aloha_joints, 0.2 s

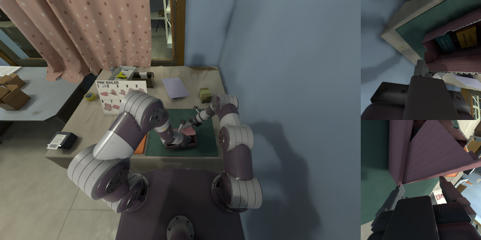R joints 1 66 15 73 60 48 94, 517 -53 838, -2 64 -77, -56 63 54, 94. L joints -30 9 53 110 147 31 26, 355 -54 942, 33 -51 -79, 65 73 -20, 0. Torso joints 758. Base. Head 0 54. Camera 15 -1 1624, 58 0 -81, 0 -100 0
[-0.527, 0.149, 0.930, 1.916, 2.570, 0.533, 0.454, 0.00, 0.016, 1.150, 0.259, 1.268, 1.052, 0.833, 1.638, 1.00, 0.758, 0.000, 0.000, 0.000, 0.001, 0.950]

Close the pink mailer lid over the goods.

[-0.560, 0.175, 1.009, 1.882, 2.664, 0.594, 0.381, 0.00, 0.016, 1.150, 0.260, 1.268, 1.052, 0.831, 1.636, 1.00, 0.758, 0.000, 0.000, 0.000, 0.000, 0.948]
